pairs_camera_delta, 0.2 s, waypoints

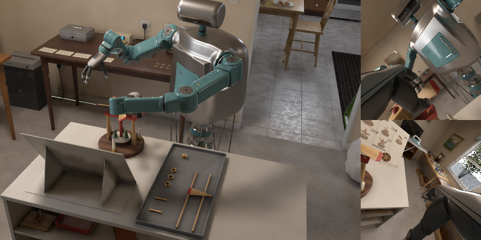R -432 -213 2060, -6 85 53, -83 25 -50, 96, tips 15 -12 123, 21 106 124, 4 106 125. L -195 -50 1836, 10 49 87, -23 86 -46, 24, tips 15 -26 124, 21 -66 125, 4 -64 126. Base. Camera 1157, 6 -85 -53

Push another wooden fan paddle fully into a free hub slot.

R: position x=+0 y=+0 z=+0 | L: position x=-3 y=-2 z=+1 rotation rx=+0.0 ry=+0.0 rz=+0.0 grip=-15 thumb thumb_x=+1 thumb_y=-9 thumb_z=-2 index index_x=+0 index_y=+6 index_z=-1 middle middle_x=+0 middle_y=+2 middle_z=-1 | base forward=+0 left=+0 turn_left=+0.0
